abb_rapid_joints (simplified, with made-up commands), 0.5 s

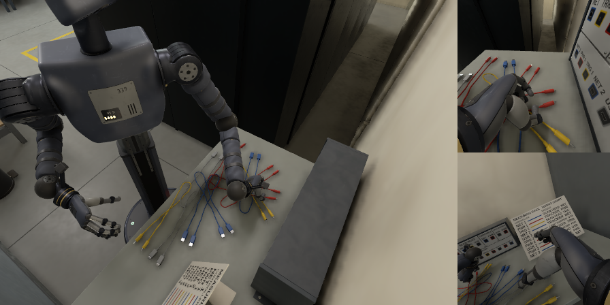R joints -43 7 9 138 74 -43 -2, 315 -115 242, 22 86 -46, 97 -14 20, 96, tips 15 -12 123, 21 106 124, 4 106 125, -13 107 122, -28 104 102. L joints 1 29 -21 93 -11 -114 172, 364 434 43, 30 45 -84, 83 -56 0, 11, tips 17 -28 106, 17 -65 108, 6 -43 75, -10 -40 66, -21 -39 60. Torso joints 881. Base. Camera 777 25 979, -56 30 -77, 44 90 3
T_ROB_R: MoveAbsJ [-42.9,7.3,8.6,137.6,73.7,-43.3,-2.3], v10, fine, tool0;
T_ROB_R: g_MoveTo 96.0;
T_ROB_R: Set_thumb [15.0,-12.1,123.0];
T_ROB_R: Set_index [21.1,105.7,124.2];
T_ROB_R: Set_middle [4.0,106.4,125.3];
T_ROB_R: Set_ring [-12.5,106.8,121.6];
T_ROB_R: Set_little [-28.2,104.4,102.2];
T_ROB_L: MoveAbsJ [1.1,28.5,-21.5,93.4,-11.0,-114.4,171.6], v10, fine, tool0;
T_ROB_L: g_MoveTo 11.1;
T_ROB_L: Set_thumb [17.4,-28.2,106.2];
T_ROB_L: Set_index [17.4,-65.4,107.5];
T_ROB_L: Set_middle [6.3,-43.3,74.6];
T_ROB_L: Set_ring [-9.8,-40.1,66.1];
T_ROB_L: Set_little [-21.5,-38.6,59.5];
Set_torso [881.4];
Set_base [0.0,0.0,0.0];

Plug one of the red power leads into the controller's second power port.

T_ROB_R: MoveAbsJ [-43.0,7.3,8.7,137.8,73.8,-43.3,-2.3], v10, fine, tool0;
T_ROB_R: Set_thumb [14.9,-12.0,123.1];
T_ROB_R: Set_index [21.1,105.6,124.3];
T_ROB_R: Set_middle [3.9,106.3,125.3];
T_ROB_R: Set_ring [-12.6,106.7,121.6];
T_ROB_R: Set_little [-28.2,104.3,102.2];
T_ROB_L: MoveAbsJ [6.0,23.8,-19.7,79.1,-18.2,-110.3,165.8], v150, fine, tool0;
T_ROB_L: g_MoveTo 11.3;
T_ROB_L: Set_thumb [17.3,-28.5,106.1];
T_ROB_L: Set_index [17.2,-65.8,107.1];
T_ROB_L: Set_middle [6.3,-43.8,74.5];
T_ROB_L: Set_ring [-10.4,-40.2,66.0];
T_ROB_L: Set_little [-21.3,-38.6,59.5];
Set_base [-0.1,0.0,0.0];
